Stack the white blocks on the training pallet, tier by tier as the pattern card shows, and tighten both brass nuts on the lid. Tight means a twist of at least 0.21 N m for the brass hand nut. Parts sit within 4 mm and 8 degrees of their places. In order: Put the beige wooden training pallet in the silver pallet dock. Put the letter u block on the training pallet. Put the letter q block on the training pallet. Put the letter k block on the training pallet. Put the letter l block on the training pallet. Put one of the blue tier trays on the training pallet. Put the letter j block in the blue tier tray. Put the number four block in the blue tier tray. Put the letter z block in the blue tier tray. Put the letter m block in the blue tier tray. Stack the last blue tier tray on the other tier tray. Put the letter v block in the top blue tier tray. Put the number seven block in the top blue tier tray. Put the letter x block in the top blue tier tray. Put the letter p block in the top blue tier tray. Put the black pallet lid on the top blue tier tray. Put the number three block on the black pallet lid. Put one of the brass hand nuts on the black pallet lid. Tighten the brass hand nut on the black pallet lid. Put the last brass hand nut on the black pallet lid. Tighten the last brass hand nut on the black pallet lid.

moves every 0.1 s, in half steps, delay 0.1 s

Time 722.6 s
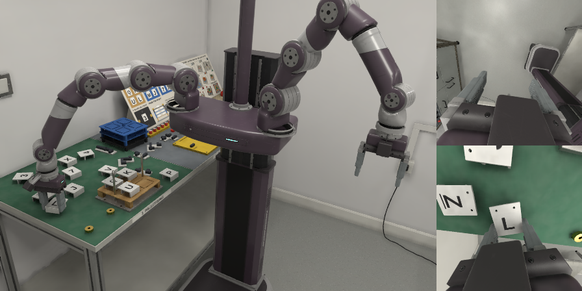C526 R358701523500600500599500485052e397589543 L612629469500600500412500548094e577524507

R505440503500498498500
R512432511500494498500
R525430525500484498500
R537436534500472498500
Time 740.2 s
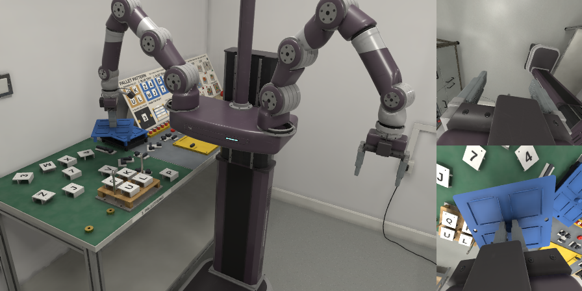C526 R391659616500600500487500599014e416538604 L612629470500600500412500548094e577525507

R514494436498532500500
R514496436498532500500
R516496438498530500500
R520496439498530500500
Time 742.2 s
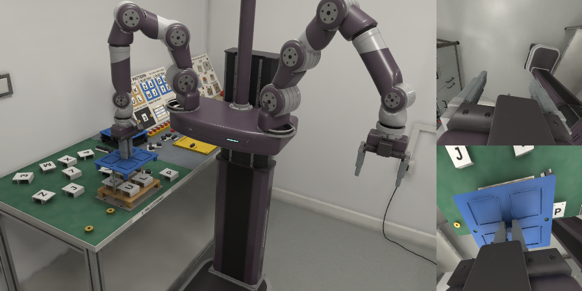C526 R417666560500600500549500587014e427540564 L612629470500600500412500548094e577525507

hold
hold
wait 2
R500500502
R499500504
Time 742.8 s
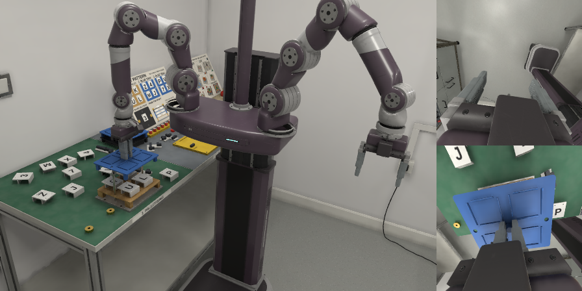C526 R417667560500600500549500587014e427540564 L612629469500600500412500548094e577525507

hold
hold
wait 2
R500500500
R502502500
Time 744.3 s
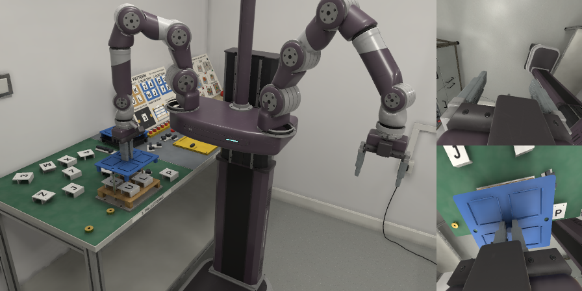C526 R418668560500600500548500588014e427542564 L612629469500600500412500548094e577525507

hold
R500502502
R500502502
R500504500
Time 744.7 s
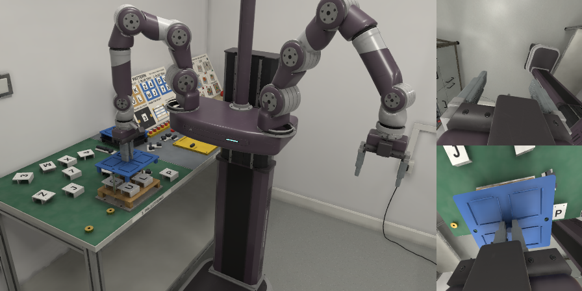C526 R418669560500600500548500588014e427543564 L612629469500600500412500548094e577525507

R500504500
R500504502
R498502501
R500502500
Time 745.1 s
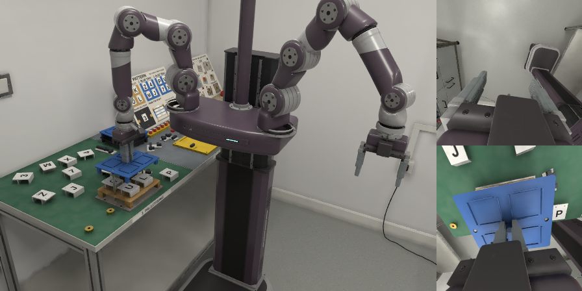C526 R418670560500600500548500588014e427544564 L612629469500600500412500548094e577525507

R500504500
R500506502
R500508502
R500510500
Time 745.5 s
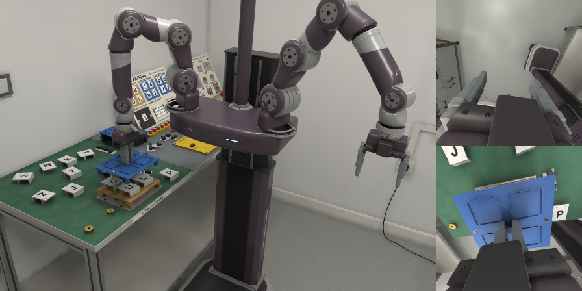C526 R418672560500600500548500588014e427546564 L612629469500600500412500548094e577525507

R500510500
R500510502
R500510502
R500510500
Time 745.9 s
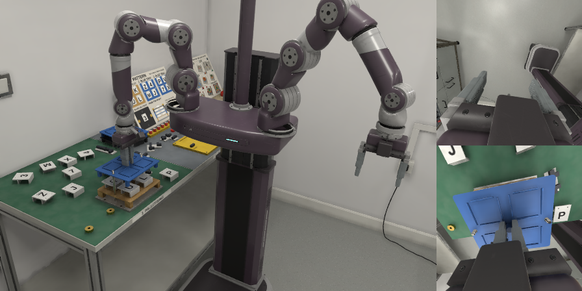C526 R418674560500600500548500588014e427548564 L612629469500600500412500548094e577525507

R500508500
R500508502
R500510502
R500510500
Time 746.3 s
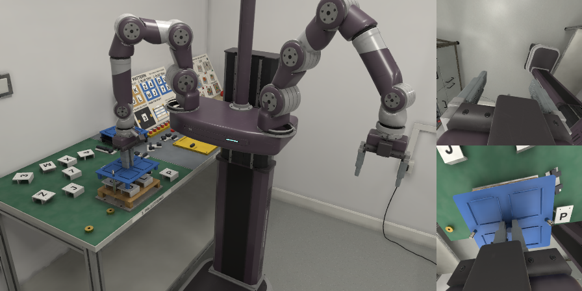C526 R418676560500600500548500588014e426550564 L612629469500600500412500548094e577525507

R500510500
R500508502
R500508502
R500510500
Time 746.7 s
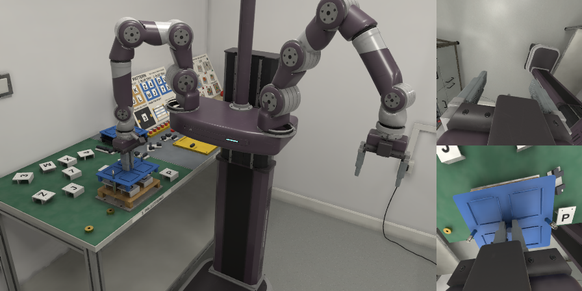C526 R418679560500600500548500588014e427552564 L612629469500600500412500548094e577525507

R500510500
R500510500
R500510500
R500510502
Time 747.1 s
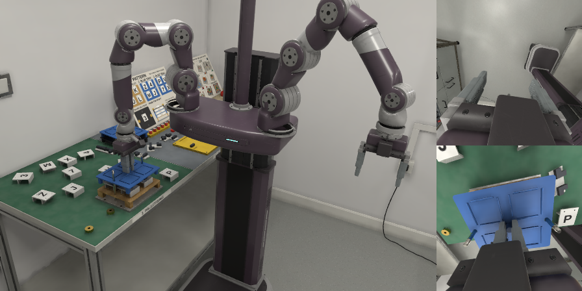C526 R418681560500600500548500588014e427555564 L612629469500600500412500548094e577525507

R500510502
R500508500
R500508500
R500510500
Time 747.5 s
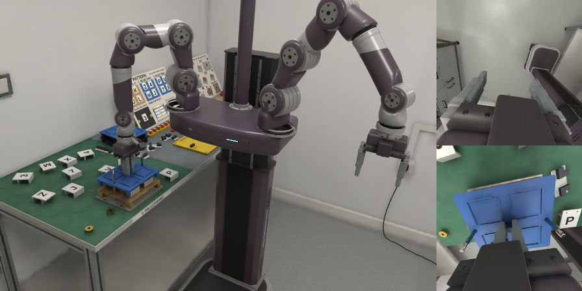C526 R418684560500600500548500588014e427557564 L612629469500600500412500548094e577525507

R500510502
R500510502
R500510502
R500508500
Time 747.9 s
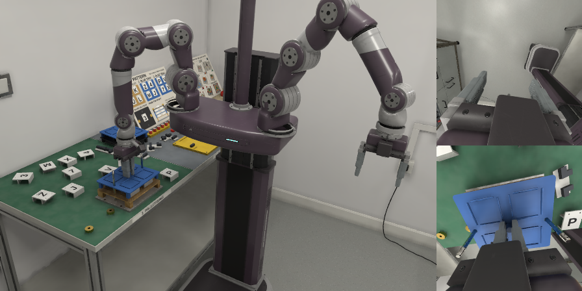C526 R418687560500600500548500588014e427560564 L612629469500600500412500548094e577525507

R500506500
hold
R500502502
R500502502
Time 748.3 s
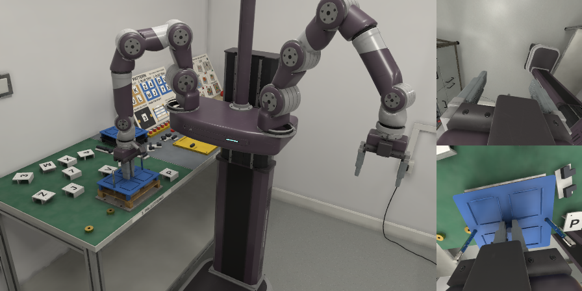C526 R418688560500600500548500588014e426562564 L612629469500600500412500548094e577525507

R500504500
R500504500
R500498502
hold
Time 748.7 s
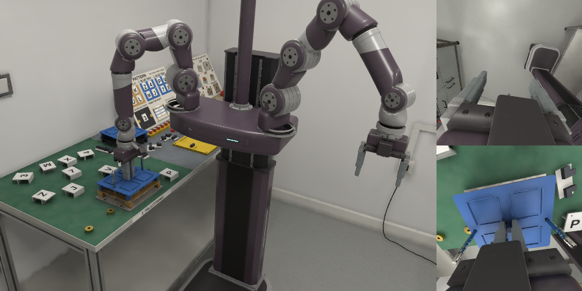C526 R418689560500600500548500588014e426562564 L612629469500600500412500548094e577525507

hold
hold
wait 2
R500500500500500500516
hold
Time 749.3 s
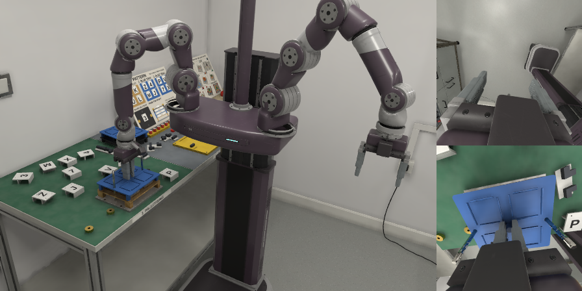C526 R418689560500600500548500588014e426562564 L612629469500600500412500548094e577525507

hold
hold
hold
R500494500
R500486500
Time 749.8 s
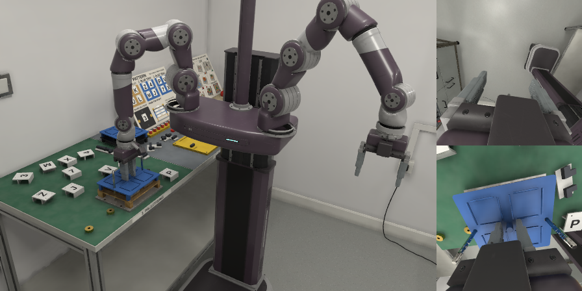C526 R418689560500600500548500588030e426562564 L612629469500600500412500548094e577525507

R501472502
R500460502
R500456502
R500460502
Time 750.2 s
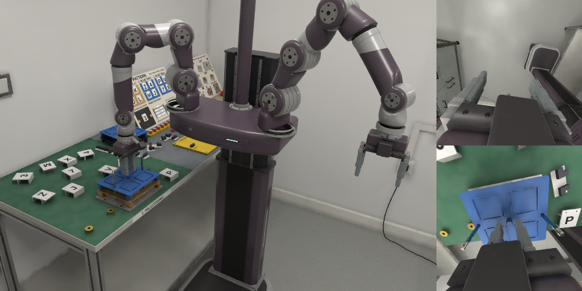C526 R418682560500600500548500588030e427557564 L612629469500600500412500548094e577525507

R500470502
R500482500
R498492500
hold
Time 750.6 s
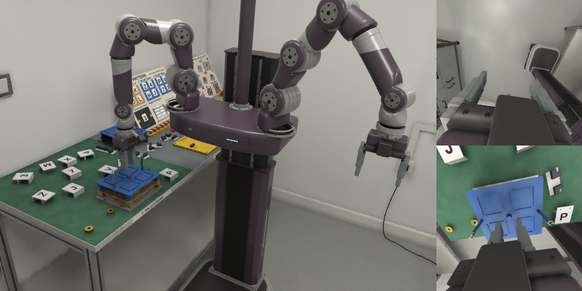C526 R418676560500600500548500588030e427550564 L612629469500600500412500548094e577525507

R500500502
hold
R498498501500500500538
R489498503
R476500504
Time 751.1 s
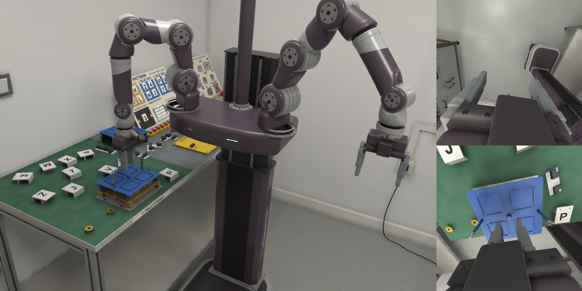C526 R418676560500600500548500588032e426550564 L612629469500600500412500548094e577525507

R454500509
R435500512
R416502514500498500500
R402504510
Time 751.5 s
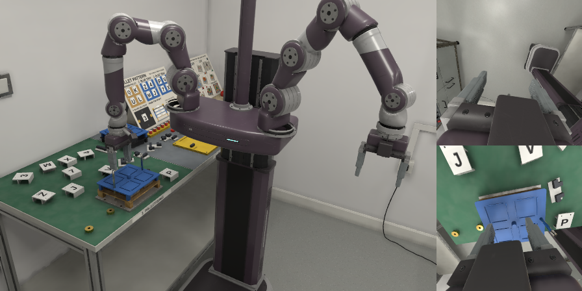C526 R409676562500600500548500588068e418549565 L612629469500600500412500548094e577525507

R396508505500498500500
R395512498
R398516489501496502500
R402522479
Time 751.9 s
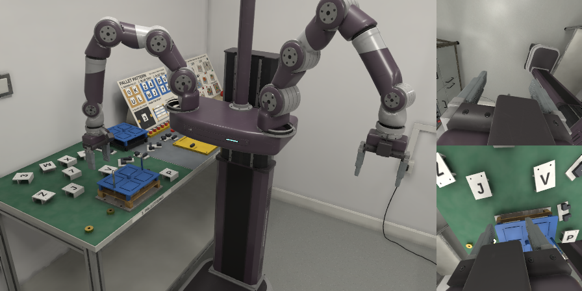C526 R387678563501600499546500589068e407554568 L612629469500600500412500548094e577525507

R409534477500498502500
R419546479500498502500
R442554485500498502500
R468558490
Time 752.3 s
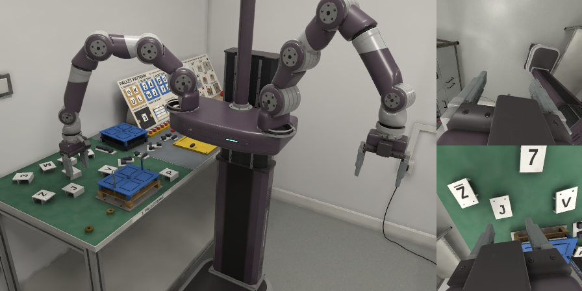C526 R367685559501600500545499590068e399566566 L612629469500600500412500548094e577525507

R486552497
R496544499
R500538500
R502534500
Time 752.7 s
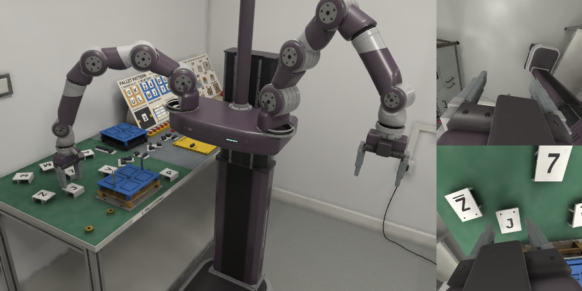C526 R363698558501600500544500590068e395580565 L612629469500600500412500548094e577525507

R502528500
R502522500
R502514500
R502508500
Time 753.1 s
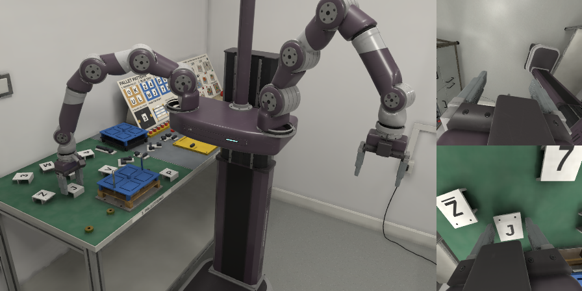C526 R363703558501600500544500590068e394584565 L612629469500600500412500548094e577525507

R500502500
hold
hold
R502498500500500500460
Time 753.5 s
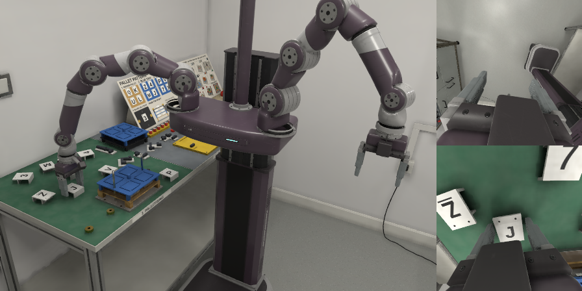C526 R363704558500600500544500590068e394585565 L612629469500600500412500548094e577525507

R502498500500500500460
R500498500500500500460
R500498502500500500490
R501500502500500500490
